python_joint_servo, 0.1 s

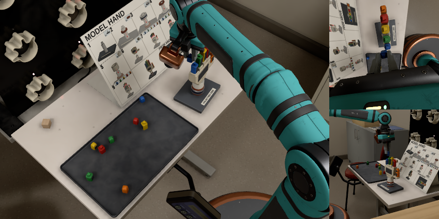R joints 40 -9 108 -8 75 -126, 449 -361 248, 0 -17 -99, -100 4 0, 18. Camera 155 405 1089, 26 -52 -81, -90 -44 -1
arm.servo_j([0.695, -0.149, 1.883, -0.135, 1.304, -2.200])
arm.gripper.move(0.018)

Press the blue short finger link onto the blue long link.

arm.servo_j([0.719, -0.151, 1.895, -0.154, 1.300, -2.131])
arm.gripper.move(0.010)
